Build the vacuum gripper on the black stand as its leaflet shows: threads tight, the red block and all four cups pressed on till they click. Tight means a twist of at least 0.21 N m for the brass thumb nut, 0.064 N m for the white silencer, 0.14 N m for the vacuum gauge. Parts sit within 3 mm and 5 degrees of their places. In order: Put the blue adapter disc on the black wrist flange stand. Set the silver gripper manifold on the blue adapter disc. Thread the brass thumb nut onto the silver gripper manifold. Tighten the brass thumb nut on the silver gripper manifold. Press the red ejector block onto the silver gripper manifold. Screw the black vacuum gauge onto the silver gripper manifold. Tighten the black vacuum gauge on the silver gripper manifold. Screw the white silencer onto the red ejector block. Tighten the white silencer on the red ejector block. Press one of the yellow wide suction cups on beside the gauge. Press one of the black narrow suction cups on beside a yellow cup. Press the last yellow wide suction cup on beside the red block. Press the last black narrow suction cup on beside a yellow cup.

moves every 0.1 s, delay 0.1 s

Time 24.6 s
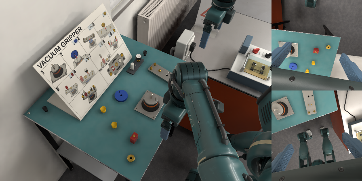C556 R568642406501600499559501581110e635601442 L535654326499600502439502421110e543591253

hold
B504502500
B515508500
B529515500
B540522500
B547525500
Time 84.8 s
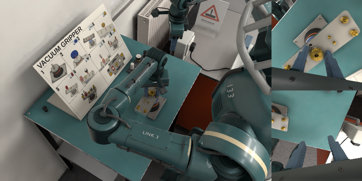C556 R541673426501600500502500600050e610622459 L521700380501600501403501475036e484638318

L501500500500449500500
L500500500500449500500
L500500500500449500500
L499500500500449501500e500498500
L500500500500448501500
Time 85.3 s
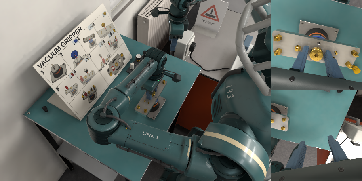C556 R541672426501600500502500600050e610623459 L523700381499600501465501406036e484638317

L500500500500449500500
L500500500500449500500e499500498
L499500500500450500500
L500500500500460500500
L500500500500471500500
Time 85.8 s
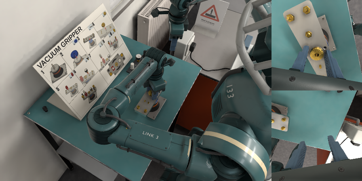C556 R541673426501600500502500600050e610622459 L523700382498600500555501417036e484638317

L500500500500485500500
L500500500500495500500
hold
L500500500500500500495
hold
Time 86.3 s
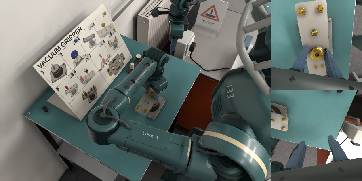C556 R541673426501600500502500600050e610622459 L523700382498600499562501422031e484638317

hold
L500500500500500500495
hold
L500500500500500500495
hold
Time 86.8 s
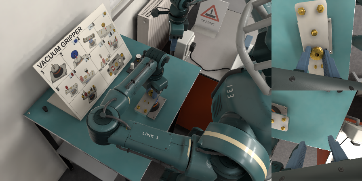C556 R541673426501600500502500600050e610622459 L523700382498600499562501422026e484638317

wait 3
L500500500500508500500
L500500500500517500500e500498500
L500500500500526500500
L500500500500534500500
L501501500500538500500
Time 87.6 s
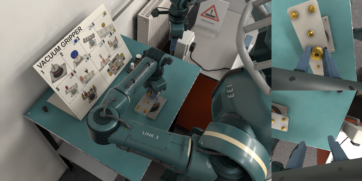C556 R541673426501600500502500600050e610622459 L523700382498600500537501407026e484638317

L501501500500538500500e500498500
L501501500500538500500
L501501499500539500500
L501501499500539499500
L501501499500539499500
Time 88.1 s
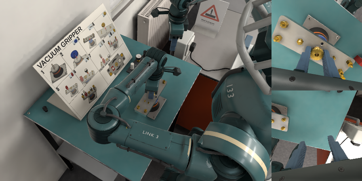C556 R541673426501600500502500600050e610622459 L523700381498600501466501406026e484638318

L501501499500539499500e500498499
L501501499500539500500
L500501499500539500500
L500501499500539500500
L500501499499538500500
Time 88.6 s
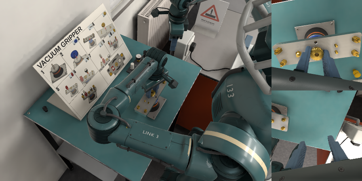C556 R541673426501600500502500600050e610622459 L522700381500600502412501453026e484638318

L500501498499538500500
L500501498500539500500
L500501498499538500500e500497499
L500501498499538500500
L500501498499537500500
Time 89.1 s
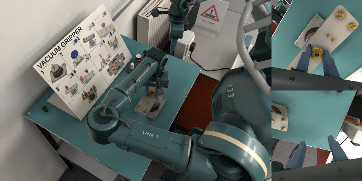C556 R541673426501600500502500600050e610623459 L521700381501600502403501523026e484637318

L500501498499530500500
L500501499499521500500
L500501499499511500500
hold
hold
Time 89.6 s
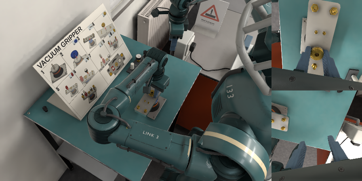C556 R541672426501600500502500600050e610623459 L520700381502600501420501560026e484638318

L500501499500507500500
L500501499500516500500
L500501499499526500500
L500501499499534500500e500496500
L500501499500537500500
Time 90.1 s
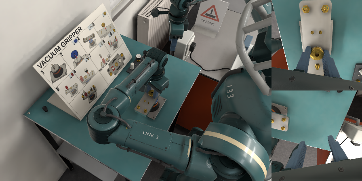C556 R541673426501600500502500600050e610623459 L520700382502600500441501580026e484637318

L500501499500539500500
L500501499500539500500
L500501499500538500500
L500501499500539500500
L500501499500539500500e500499500
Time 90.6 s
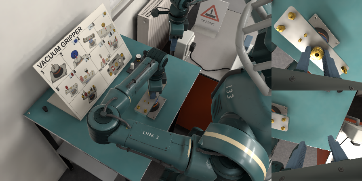C556 R541673426501600500502500600050e610623459 L520700383501600499509501600026e484638317

L500501499500538500500
L500501499500538500500
L500501499499539500500
L500501500499539500500
Re501500500 L500501500500538500500e500498501
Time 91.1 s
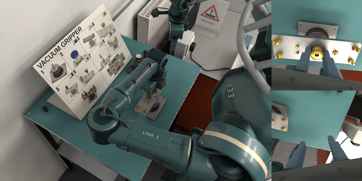C556 R541673426501600500502500600050e610622459 L521700383500600498573501569026e484638317

L500501500500539500500
L500501500500539500500
L500501500500539500500
L500501500500539500500
L500501500500537500500
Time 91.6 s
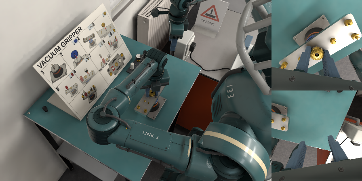C556 R541673426501600500502500600050e610622459 L522700383499600498600502503026e484638317

L501501500500530500500e501498502
L501501500500521500500
L501501500500511500500
hold
hold
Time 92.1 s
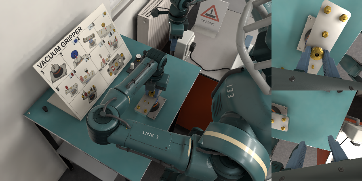C556 R541673426501600500502500600050e610622459 L523700383498600499593502463026e484637317

L501501500500500500514
L501501500500500500510
hold
L500500501500499500500
L500500501500498500500
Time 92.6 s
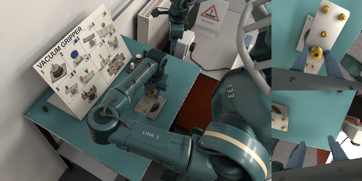C556 R541673426501600500502500600050e610622459 L523701383498600499593501463036e484637317

L500500500500489500500
L500500500500478500500
L500500500500465500500
L500500500500455500500e500498500
L500500500500450500500
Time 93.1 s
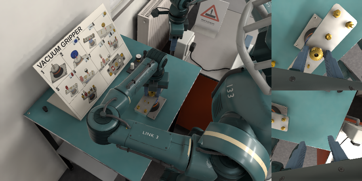C556 R541672426501600500502500600050e610622459 L522701383499600498600501503036e484638317

L500500500500449500500
L500500500500448500500
Re500500499 L500499500500448500500e500498501
L500500500500449500500
L500500501500449500500
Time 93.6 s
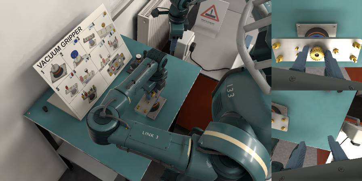C556 R541673426501600500502500600050e611622459 L521700383501600498555501583036e484638317

L500500501500448500500
L500500500500449500500e500499500
L500500499500449500500
L500500499499449500500
L500500499499449500500e501499502
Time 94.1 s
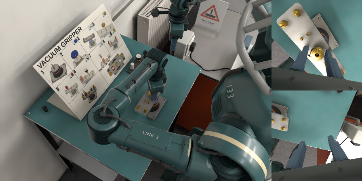C556 R541672426501600500502500600050e611622459 L520700382502600500463501593036e484638317

L500500500500448500500
L500500500500449501500
L499500500500449500500
L500500501500449500500e500498500
L500500500500449500500
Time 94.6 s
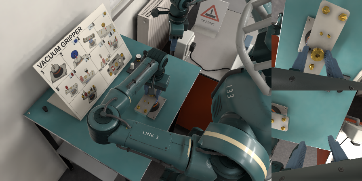C556 R541673426501600500502500600050e611622459 L521700380502600501401501514036e484638318

L500500500500448500500
L500500500500448500500
L499500500500448500500e500500500
L500500500500449500500
L500501500500448500500
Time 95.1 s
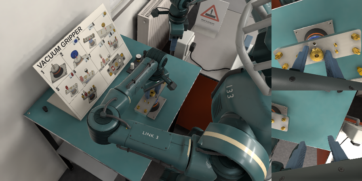C556 R541672426501600500502500600050e611621459 L522700380500600502433501426036e484638317

L500501500500449500500e500500501
Re499503500 L500500500500448500500
L500500500500448500500
L500500500500449500500e500499499
L500500500500451500500
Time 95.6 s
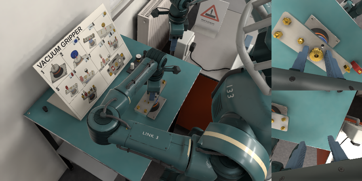C556 R541673426501600500502500600050e610622459 L523701382499600501513501401036e484638317

L500500500500461500500
L500500500500472500500
L500500500500485500500
L500500500500495500500
hold
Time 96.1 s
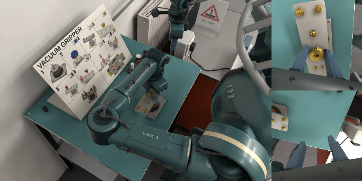C556 R541673426501600500502500600050e610622459 L523701382498600500562501422036e484639317

L500500500500500500495
hold
L500500500500500500495
hold
L500500500500500500495
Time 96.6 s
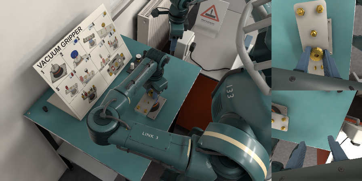C556 R541673426501600500502500600050e610622459 L523701382498600500562501422027e484639317

hold
hold
hold
L500499500500507500500
L501499500500515500500
L501499500500525500500
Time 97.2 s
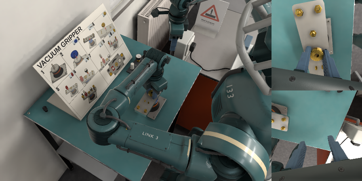C556 R541673426501600500502500600050e610622459 L523701382498600500550501413026e484639317

L501499500500533500500e500498501
L501499500500536500500
L501499500500538500500
L501499500500537500500
L501499499500538500500e499498500
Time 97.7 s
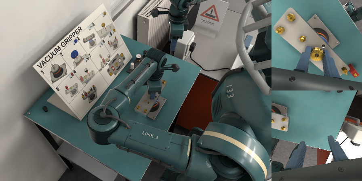C556 R540673426501600500502500600050e610622459 L523701381499600501484501401026e484639317

L501499499500537500500
L501499499500537500500
L501499499500537500500
L501499499500538500500e500497500
L501499499500538500500
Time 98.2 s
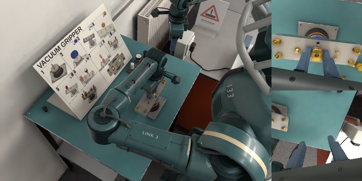C556 R541673426501600500502500600050e610622459 L522701381500600502429501430026e484638318

L501499499500536500500
L501499499500529500500
L501499499500519500500
L501499499499510500500
hold
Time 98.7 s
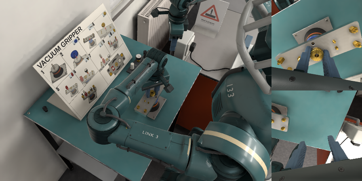C556 R541673426501600500502500600050e610622459 L521701380500600502405501468026e484638318

hold
L501499498500507500500
L501499498500515500500
L501499499499525500500
L501499499499533500500
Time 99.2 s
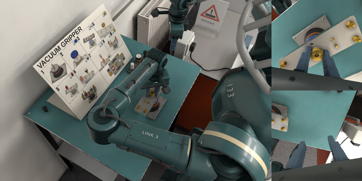C556 R541673426501600500502500600050e610622459 L521701381501600502401501490026e484639318

Re500500499 L501499499499536500500e500496500
L501499499499537500500
L501499499499537500500
L501499499500538500500
L501499499500538500500
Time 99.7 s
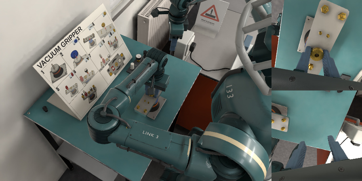C556 R541673426501600500502500600050e611622459 L520701381502600501417501555026e484638318

L501499499500537500500e500498500
Re500503501 L501499499500537500500
L501499499500537500500
L501499499499536500500
L501499499499535500500e500497500
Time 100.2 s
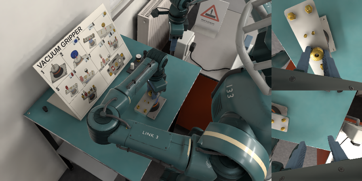C556 R541673426501600500502500600050e610622459 L520701382502600499472501596026e484638317

L501499499500528500500
L501499499500521500500
L501499499500511500500
hold
hold
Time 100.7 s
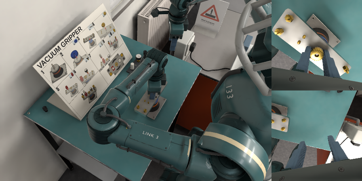C556 R540673426501600500502500600050e610623459 L520701383501600499503501600026e484638317

L501499499500506500500
L501499499499515500500
L500499499499525500500
L500499499500532500500
L501499499500536500500e499497498
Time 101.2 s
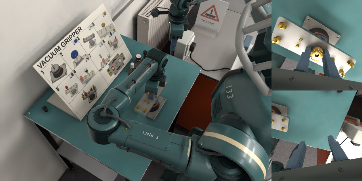C556 R541673426501600500502500600050e610623459 L521701383501600498537501593026e484638317

L501499499500537500500
L501499499500537499500
L501499499500537499500
L501499499500538500500
L501499499500537500500
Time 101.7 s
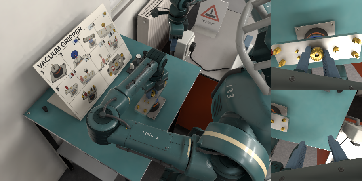C556 R541673426501600500502500600050e610622459 L522701384499600498591501542026e484638317

L501499499500537500500e500498500
L501499499499538500500
L501499499499538500500
L501499499500535500500
L501499499500528499500
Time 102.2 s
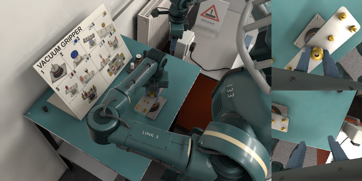C556 R540673426501600500502500600050e610622459 L522701383498600499598502481026e484638317

L502499499500520499500
L502499499500511500500
hold
hold
L502499499500499500515
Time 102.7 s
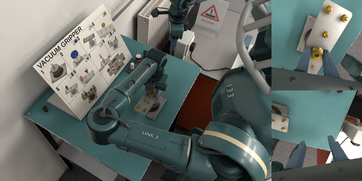C556 R540673426501600500502500600050e610622459 L523701383498600499593502463026e484638317

L502499499500499500510
hold
hold
hold
L500499500
L500498500500498500500
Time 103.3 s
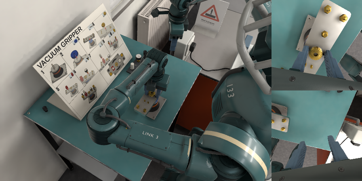C556 R541673426501600500502500600050e610622459 L523700383498600499593502463036e484638317

L499498500500489500500e501496501
L499498500500477500500
L500499501500464500500
L500499501500455500500
L500500500500452500500e500497500
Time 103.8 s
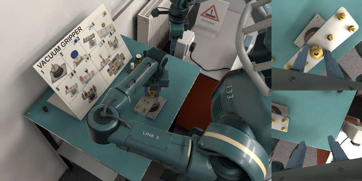C556 R541672426501600500502500600050e610623459 L522699383499600498598502522036e484637317

L500500500500451500500
L500500500500450500500
L500500500500451500500
L500500500500451500500
L500500500500450500500e500497500
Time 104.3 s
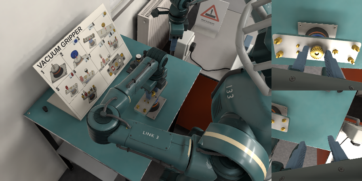C556 R541673426501600500502500600050e610623459 L521699383501600498550501587036e484637317

L500500500500450500500
L500500500500451500500
L500500500500451500500
L500500500500451500500
L500500499500451500500e500499500
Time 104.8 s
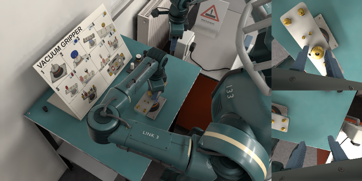C556 R541673426501600500502500600050e610623459 L520699382502600500452501588036e484637317

L500500499500453500500
L500500500500461500500
L500501500499472500500
L500500500500486500500
hold
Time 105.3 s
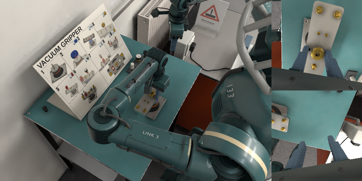C556 R541673426501600500502500600050e610622459 L521700381502600501415501552036e484637317

hold
hold
L500500500499500500531
hold
hold
hold
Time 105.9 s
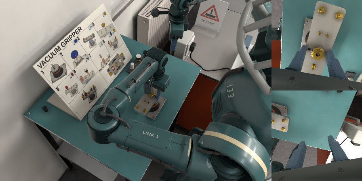C556 R541673426501600500502500600050e610622459 L521699381502600500415502552053e484637318

hold
hold
L500501500
L500503500
L500504500
